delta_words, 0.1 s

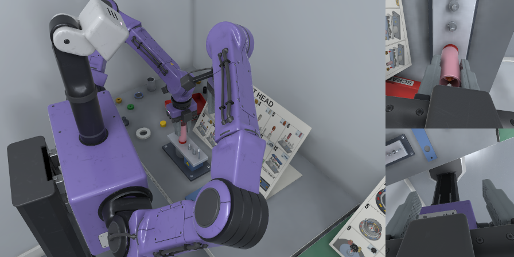R 73 570 610, 0 100 0, 41 0 -91, 94. L -37 881 899, 0 100 0, -88 0 -48, 28. Base. Camera 1014, 0 70 72, 100 0 0

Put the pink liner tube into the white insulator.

R right 0 L down 1 open 28 B500500500
